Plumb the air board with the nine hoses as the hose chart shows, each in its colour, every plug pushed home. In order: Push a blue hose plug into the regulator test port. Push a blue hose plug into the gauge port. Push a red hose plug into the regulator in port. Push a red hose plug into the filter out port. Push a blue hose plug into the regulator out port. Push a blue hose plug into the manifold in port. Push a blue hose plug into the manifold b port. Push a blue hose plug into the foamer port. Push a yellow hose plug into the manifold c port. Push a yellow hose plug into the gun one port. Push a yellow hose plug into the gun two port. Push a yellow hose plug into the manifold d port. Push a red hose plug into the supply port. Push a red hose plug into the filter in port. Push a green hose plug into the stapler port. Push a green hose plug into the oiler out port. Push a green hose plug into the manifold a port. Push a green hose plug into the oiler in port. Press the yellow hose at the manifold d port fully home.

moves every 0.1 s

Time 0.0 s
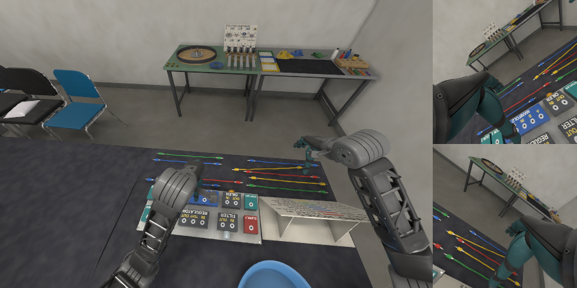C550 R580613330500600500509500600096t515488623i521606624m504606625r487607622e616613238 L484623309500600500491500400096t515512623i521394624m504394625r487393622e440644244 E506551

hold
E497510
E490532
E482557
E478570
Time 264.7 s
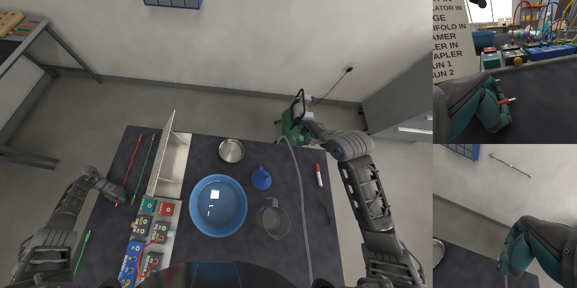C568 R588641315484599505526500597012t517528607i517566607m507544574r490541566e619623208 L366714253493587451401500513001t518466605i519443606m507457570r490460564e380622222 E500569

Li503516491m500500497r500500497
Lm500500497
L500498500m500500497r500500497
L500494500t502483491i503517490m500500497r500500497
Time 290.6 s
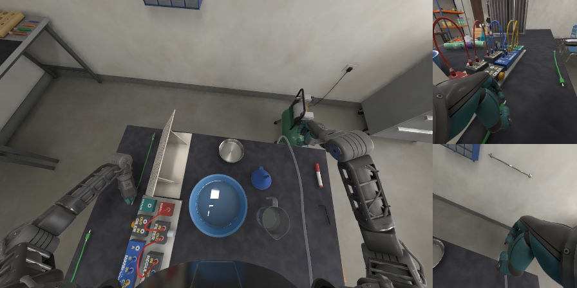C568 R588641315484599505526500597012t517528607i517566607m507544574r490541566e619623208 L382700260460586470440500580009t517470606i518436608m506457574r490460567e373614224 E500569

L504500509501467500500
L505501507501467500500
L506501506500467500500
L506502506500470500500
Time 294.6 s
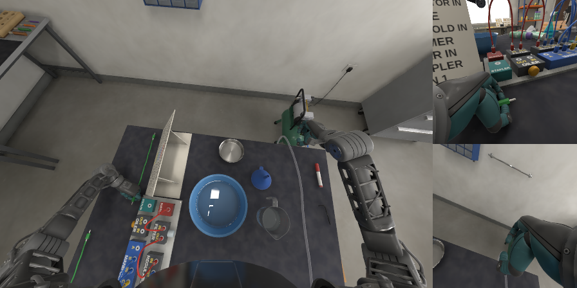C568 R588641315484599505526500597012t517528607i517566607m507544574r490541566e619623208 L386714255492587451401500517003t518466606i518440607m506456567r490458559e377619218 E500569

Lt500492497i501508497
Lt501486493i502513493m500500499r499500500
Lt502482490i503516490r500499498
Lm500500497
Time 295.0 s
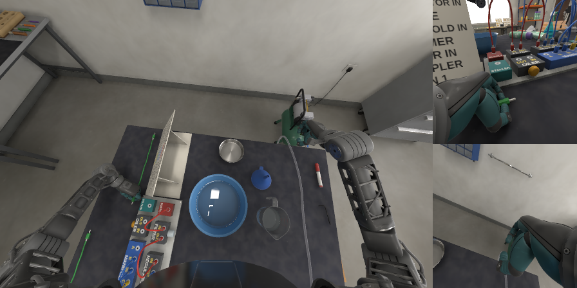C568 R588641315484599505526500597012t517528607i517566607m507544574r490541566e619623208 L386714255492587451401500517001t518464605i519441607m506456567r490458559e377619218 E500569

Lm500500497r500499497
Lt502485492i502515492
Lt501488494i501512494m500499498r500499498
Lt501486492i501514492m500499498
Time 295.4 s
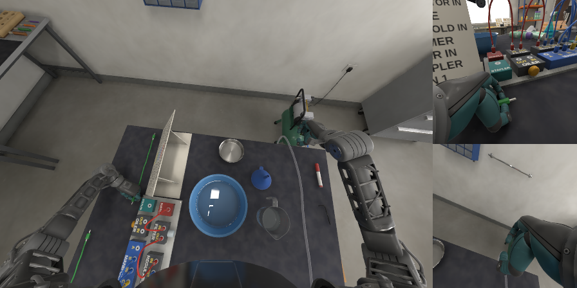C568 R588641315484599505526500597012t517528607i517566607m507544574r490541566e619623208 L386714255492587451401500517001t518464605i520441607m506456564r490457557e377619218 E500569

Lt502484491i502516491r500500499
L500500499t502483490i501516490m500499499
L500497499i500517490e500501497
L500493500t502485491i502515491
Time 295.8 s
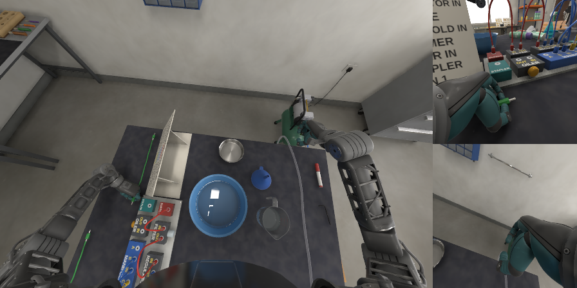C568 R588641315484599504526500597012t517528607i517566607m507544574r490541566e619623208 L387713255492587451401500517001t518464605i518441607m506455562r490457556e377619218 E500569

L499487501t501489494i502511494r500499499
L498482501t501493497i502508497m500500499
L499481500
L501483500
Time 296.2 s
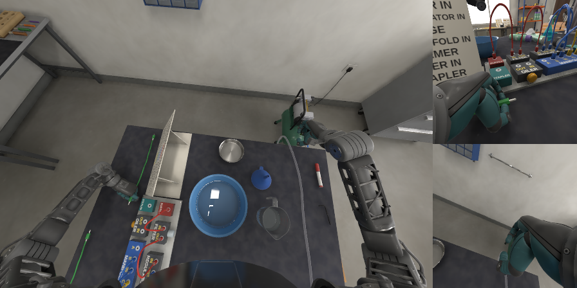C568 R588641315484599505526500597012t517528607i517566607m507544574r490541566e619623208 L386707255492587451401500517002t518465606i519441608m506455562r490456555e374616215 E500569

L501490500t501492496m500500501r500501501
L500496500
hold
hold
hold
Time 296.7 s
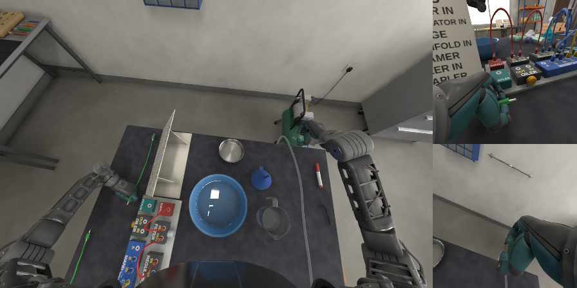C568 R588641315484599505526500597012t517528607i517566607m507544574r490541566e619623208 L386705255492587451401500517002t518465606i520441608m506455563r490457556e372614214 E500569

hold
L495498495
L489496488502500500500
L481494479507500499500
L477494473512501498500
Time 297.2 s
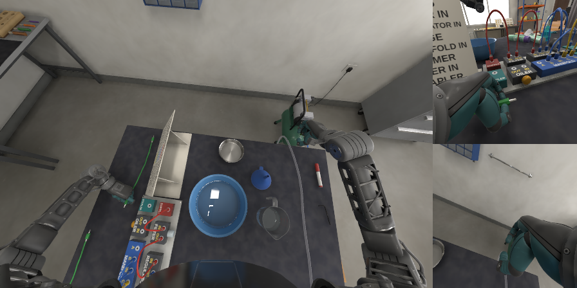C568 R588641315484599505526500597012t517528607i517566607m507544574r490541566e619623208 L382704251492589455401500517002t518465606i520441608m506455563r490457556e369610210 E500569

L476494472516501497500t502491496i501509495
L477495475517501497500t501492496i500508495
L478496477517501497500
L480497478517501497500
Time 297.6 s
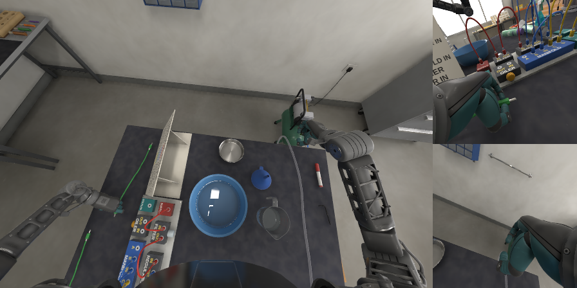C568 R588641315484599505526500597012t517528607i517566607m507544574r490541566e619623208 L373702242496597476402500518002t518465606i518441608m506455563r490457556e362594200 E500569

L482497477518501496500e502485465
L482496476518501496500e512499453
L478496471521501496500e524511442
L472496468525502496500t502490496i502510495e534519441
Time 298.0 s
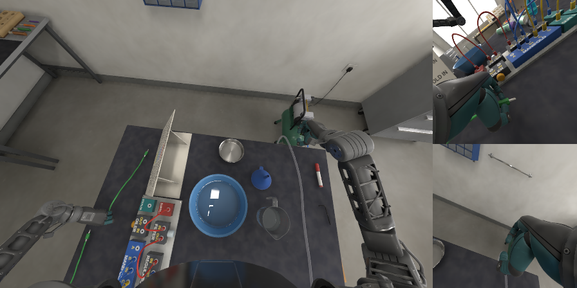C569 R588640311484599504524500597012t517528607i517566607m507544574r490541566e621623205 L366700225502600503402501518002t518465606i518441607m506455563r490457556e368591174 E500569

L470496464527502495500t502488494i502512493e540525447
L472495464528502495500t502486493i503513492e540528460
L473493464528502495500t502484491i503515491e537531474
L473493462528502494500t503483490i504516490e526526490
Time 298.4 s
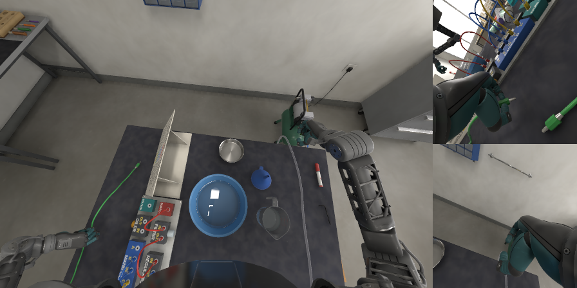C568 R588641315484599505526500597012t517528607i517566607m507544574r490541566e619623208 L353697220510591541403500523001t518464606i519441607m506455563r490457556e381602164 E500569

L473493458525503494500e510517503
L472492456522504495500e494508514
L479491460521505495500t502483491e487504520
L495490469523506494500
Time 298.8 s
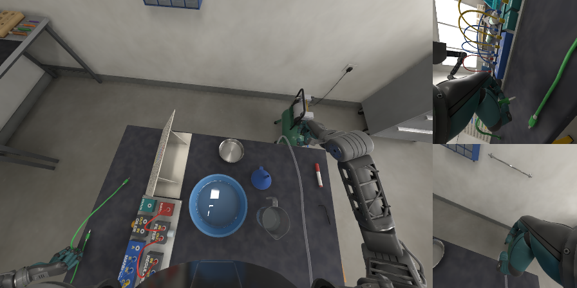C568 R588641315484599504526500597012t517528607i517566607m507544574r490541566e619623208 L343693204520571567404501527001t518464605i518441607m506455563r490457556e382607168 E500569

L514492484521506494500
L531495504514505496500
L541497518507505498500t502487493i503513492m500500499r500499499
L546496528503504499500t501491496i502509495
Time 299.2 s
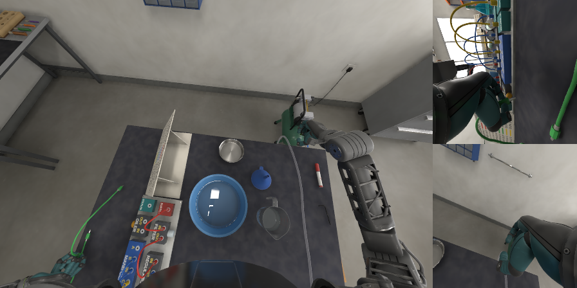C568 R588641315484599505526500597012t517528607i517566607m507544574r490541566e619623208 L354690203529554579406500535001t518464605i518441607m506455563r490457556e386609164 E500569

L549497534501504500500i502510495e531502472
L551497538500503500500t501488494i502512493e532506478
L552498540500503500500t502486493i503514492
L552500540t502485492i504515491m500500501r500501501
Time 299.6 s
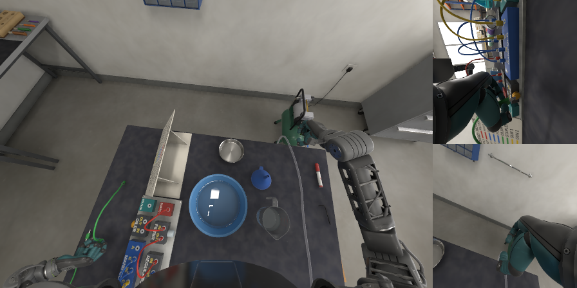C568 R588640315484599505526500597012t517528607i517566607m507544574r490541566e619623208 L374689217533553578408500539001t518464606i518441607m506455562r490456555e398610155 E500569

L551503540500502500500t502483490i504517489
L551504540500502499500
L550502541500502499500e515512502
L549501542501502500500i504516490e514514504
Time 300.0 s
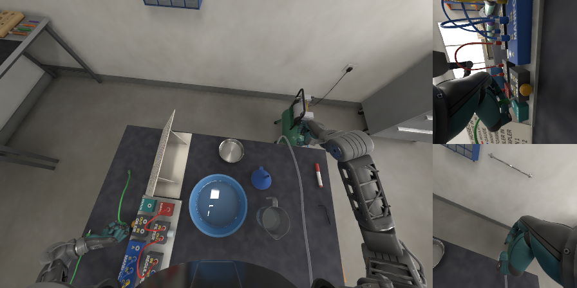C568 R588641315484599505526500597012t517528607i517566607m507544574r490541566e619623208 L395690233535553577409500542001t518464605i518441607m506455563r490457556e405614153 E500569

L548501542501502500500e511515507
L541503537500502500500t501485492i503515491e507514509
L533503529t502483491i504516490
L522504520500501500500
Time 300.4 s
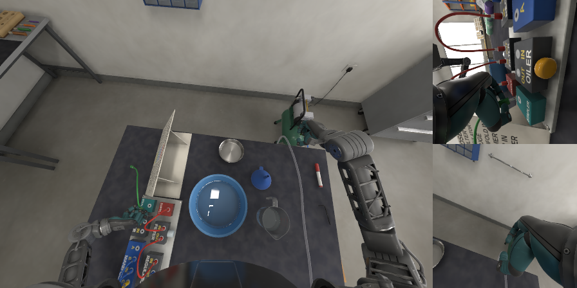C568 R588641315484599505526500597012t517528607i517566607m507544574r490541566e619623208 L411691247537553576410500544001t518464605i518441607m506455563r490457556e409619156 E500569

L514504513t502484491i503516490
L506503508t501489494i502512493m500500499r500499499
Lt501493497i502508496
hold
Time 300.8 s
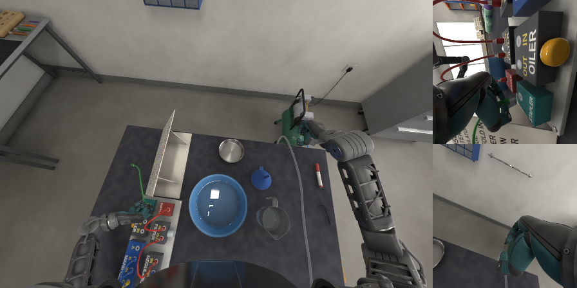C568 R588641315484599505526500597012t517528607i517566607m507544574r490541566e619623208 L416692252537553576410500544001t518464606i518441607m506455562r490456555e409621158 E500569

L500500499
Li501508496r500501500
hold
hold
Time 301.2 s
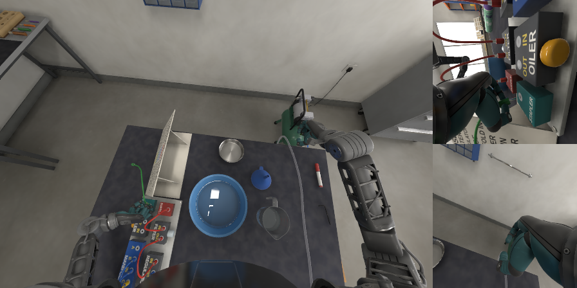C568 R588641315484599505526500597012t517528607i517566607m507544574r490541566e619623208 L416692252537553576410500544002t518465606i518441607m506455562r490457555e409621158 E500569

hold
hold
hold
L500503501
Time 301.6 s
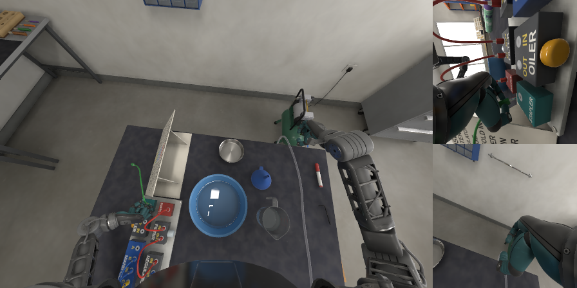C568 R588641315484599505526500597012t517528607i517566607m507544574r490541566e619623208 L416692252537553576410500544002t518465606i518441607m506455562r490457555e409621158 E500569

L500505501
L500506501
L500505501
L500504500
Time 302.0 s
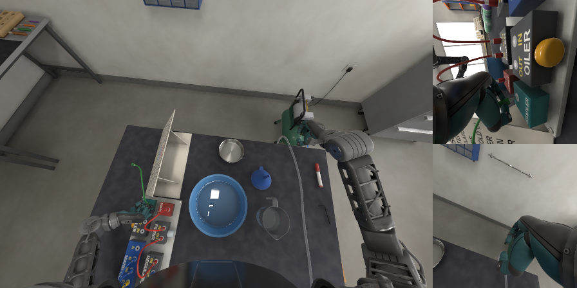C568 R588641315484599505526500597012t517528607i517566607m507544574r490541566e619623208 L416695252538553576410500544002t518465606i518441607m506455562r490457555e409622159 E500569

L500503500
L499501498
L497500496
L496500494
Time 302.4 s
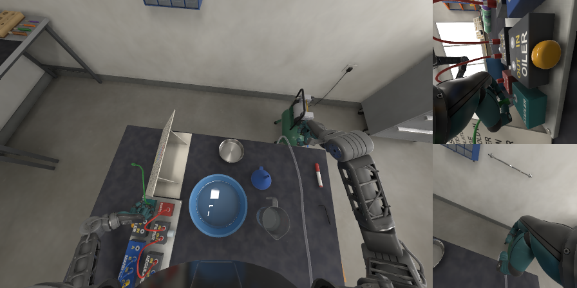C568 R588641315484599505526500597012t517528607i517566607m507544574r490541566e619623208 L416695252537553576410500544002t518465606i518441607m506455562r490457555e409622159 E500569

L497501494
L498502496
L499503497t501491495i502509495m500500501r500500501
Lt501489494i502511494
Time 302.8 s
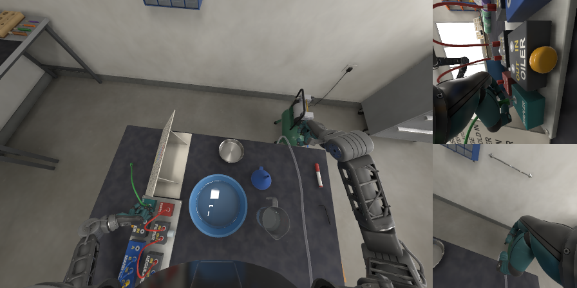C568 R588641315484599505526500597012t517528607i517566607m507544574r490541566e619623208 L415695250538553576410500544002t518465606i518441608m506455562r490457555e409622159 E500569

Lt501487494i502512493
Lt502486493i503514492
Lt502484491i503515490
Lt503483490i504517489
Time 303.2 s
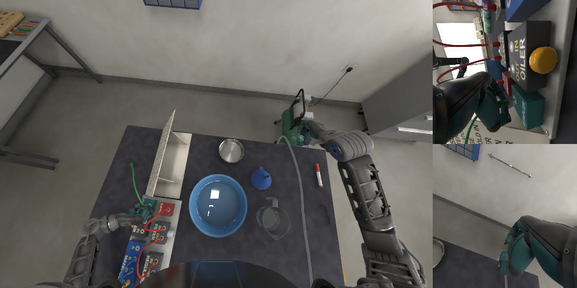C568 R588641315484599505526500597012t517528607i517566607m507544574r490541566e619623208 L415695250538553576410500544001t517464606i518441608m506455563r490457556e409622159 E500569

hold
L497502499
L496502499
L497503497
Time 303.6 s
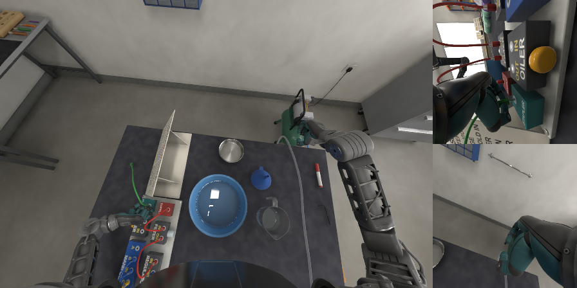C568 R588641315484599505526500597012t517528607i517566607m507544574r490541566e619623208 L415695250538553576410500544001t517464605i518441608m506455563r490457556e408622159 E500569

L499503496
L501503496
L502503497
L501503499
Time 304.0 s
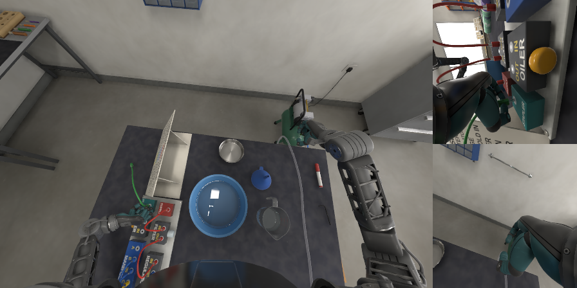C568 R588641315484599505526500597012t517528607i517566607m507544574r490541566e619623208 L415696250538553576410500544001t516464605i518441607m506455563r490457556e409622158 E500569

L500503500
L498503499
L497502498
hold
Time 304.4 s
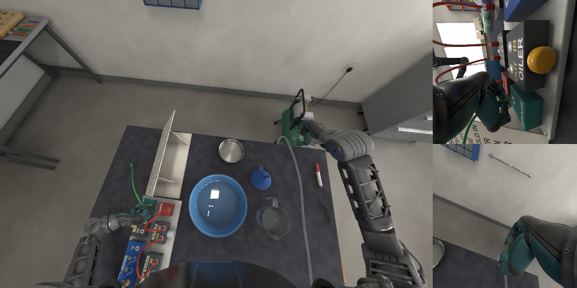C568 R588641315484599505526500597012t517528607i517566607m507544574r490541566e619623208 L415696250538553576410500544001t517464606i518441608m506455563r490457556e408622159 E500569

L499500497
hold
hold
hold
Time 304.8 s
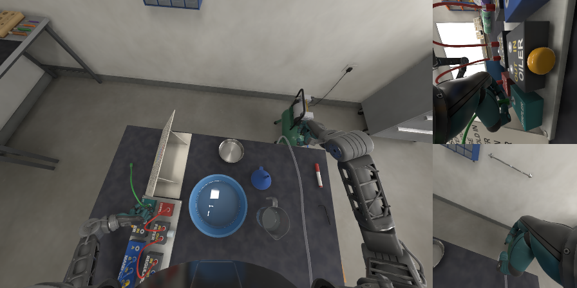C568 R588641315484599505526500597012t517528607i517566607m507544574r490541566e619623208 L415696250538553576410500544001t517464606i518441608m506455563r490457556e409622159 E500569

hold
hold
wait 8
L499502498
L499504498
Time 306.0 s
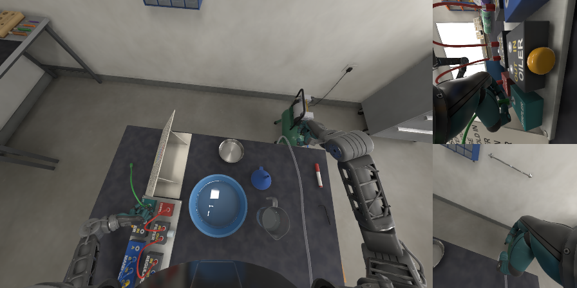C568 R588641315484599505526500597012t517528607i517566607m507544574r490541566e619623208 L415696250538553576410500544001t517464606i518441608m506455563r490457556e409622159 E500569

L499508497
L499512497
L499512496
L499511495
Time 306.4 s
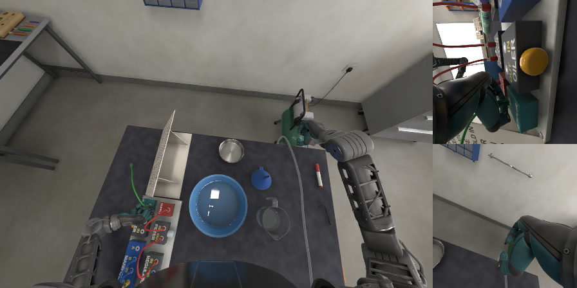C568 R588641316484599505526500597012t517528607i517566607m507544574r490541566e619623208 L415699250538552576410500544001t516464605i518441608m506455563r490457556e409623160 E500569

L499509495
hold
hold
L499506495
L499502496
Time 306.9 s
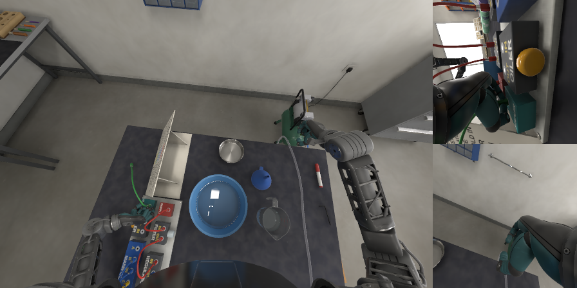C568 R588641316484599505526500597012t517528607i517566607m507544574r490541566e619623208 L415700250538553576410500544001t515464605i518441608m506455563r490457556e409623160 E500569

L499498497
L498498498
hold
L498499498
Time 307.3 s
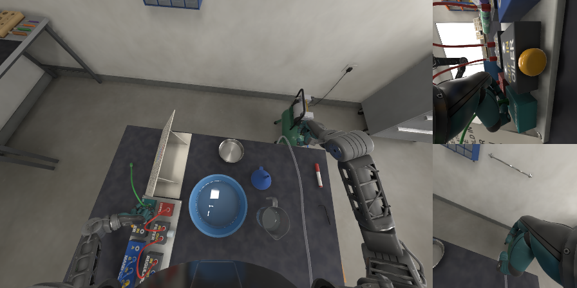C568 R588640315484599505526500597012t517528607i517566607m507544574r490541566e619623208 L415699250538553576410500544001t517464606i518441608m506455563r490457556e408623160 E500569

hold
Lt503483490i504517489
Lt502488493i502512492m500501502r500501502
Lt501499500i500502497m500502507r500501505
Lt501507502i500495500m500500508r500502509
Lt501509502i500494500m500500509r500502508
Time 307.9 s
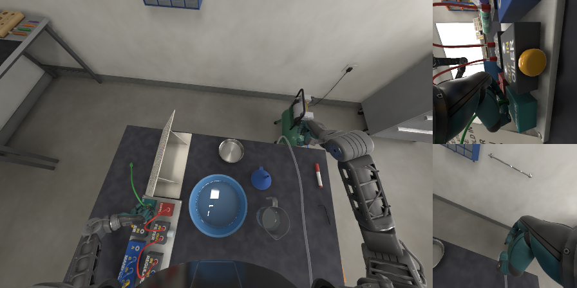C568 R588641315484599505526500597012t517528607i517566607m507544574r490541566e619623208 L415699250538553576410500544003t517466607i518439607m506456569r490458561e408623160 E500569

Lt500509501i499494500m500500505r500501507
Lt500504499i499497500m500501503r500501503
Lt500500499r500500501
Li500501500m500500501
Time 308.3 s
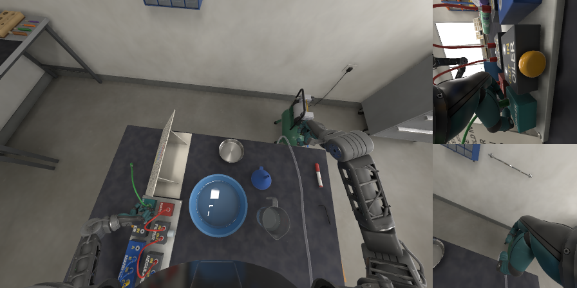C568 R588641315484599505526500597012t517528607i517566607m507544574r490541566e619623208 L415699250537553576410500544013t517473607i517434608m506457574r490460567e408623160 E500569

hold
hold
L498496494e503498496
L494491488500501500500r500500499
